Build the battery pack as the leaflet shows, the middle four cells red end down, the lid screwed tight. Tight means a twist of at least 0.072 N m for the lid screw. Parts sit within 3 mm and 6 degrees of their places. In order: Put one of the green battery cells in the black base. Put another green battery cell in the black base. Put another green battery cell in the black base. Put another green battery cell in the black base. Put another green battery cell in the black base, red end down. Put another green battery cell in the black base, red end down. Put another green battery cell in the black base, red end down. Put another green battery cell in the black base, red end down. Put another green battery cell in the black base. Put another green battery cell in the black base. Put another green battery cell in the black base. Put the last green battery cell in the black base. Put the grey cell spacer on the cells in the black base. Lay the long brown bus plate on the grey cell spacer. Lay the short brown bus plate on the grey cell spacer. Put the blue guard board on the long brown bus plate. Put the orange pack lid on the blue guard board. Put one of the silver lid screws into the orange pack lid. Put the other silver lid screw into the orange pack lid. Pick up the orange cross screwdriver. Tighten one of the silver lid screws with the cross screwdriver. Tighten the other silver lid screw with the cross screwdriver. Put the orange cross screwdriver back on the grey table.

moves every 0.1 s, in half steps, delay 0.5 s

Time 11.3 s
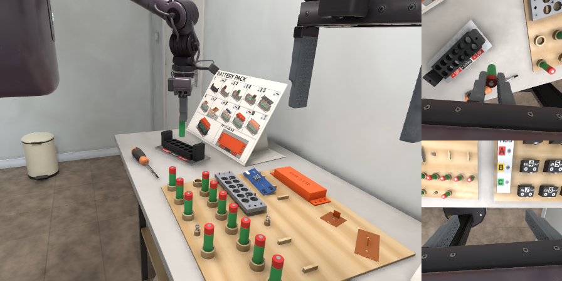C520 R532514313500600500551500414110e485427256 L479556458501600499501499400017e415454473

L482546534e500528504
L493556513e512534503
L498552502
L500542498
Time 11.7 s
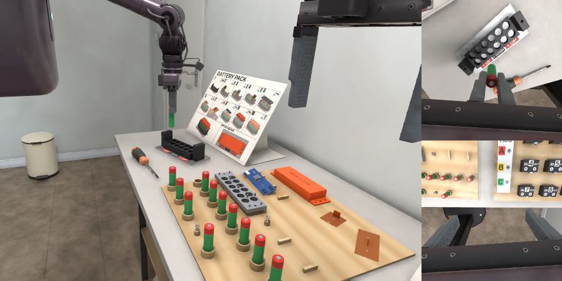C520 R532514313500600500551500414110e485426256 L468557481501600499501499400017e400458477

L498524498
L498506498
hold
hold
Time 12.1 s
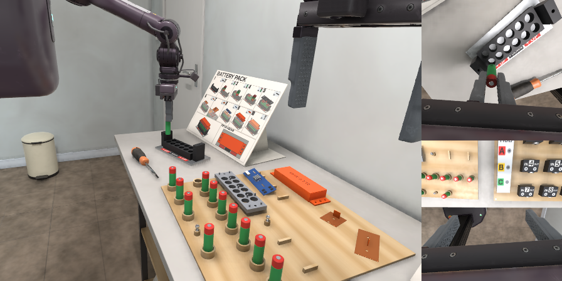C520 R532514313500600500550500414110e485427256 L465568488500600499501499400017e399464477

hold
hold
hold
L500498496
hold
